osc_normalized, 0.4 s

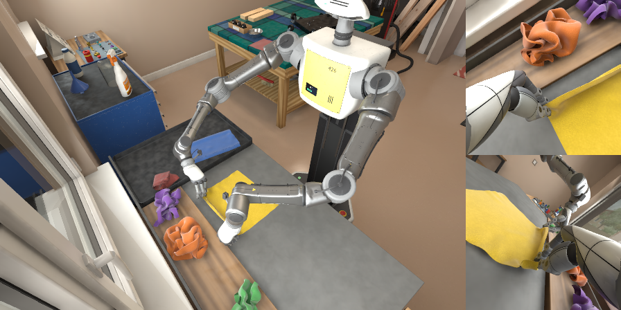R 710 -118 41, 19 35 -92, -4 94 35, 0, tips 18 46 134, 27 52 135, 7 51 135, -11 51 131. L 711 129 42, -46 -14 -88, -89 -1 47, 0, tips 17 -41 136, 25 -54 135, 6 -51 136, -11 -51 132. Base. Camera 974 611 1061, -37 -59 -72, -81 58 -7

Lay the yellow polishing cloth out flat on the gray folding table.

[0.034, 0.007, -0.042, 0.000, 0.000, 0.000, 1.00, 0.000, 0.000, 0.000, 0.000, 0.000, 0.000, 0.000, 0.000, 0.000, 0.000, 0.000, 0.000, 0.010, -0.003, -0.045, 0.021, 0.001, -0.013, 1.00, 0.000, 0.000, 0.000, 0.000, 0.000, 0.000, 0.000, 0.000, 0.000, 0.000, 0.000, 0.000, 0.000, 0.000, 0.000]
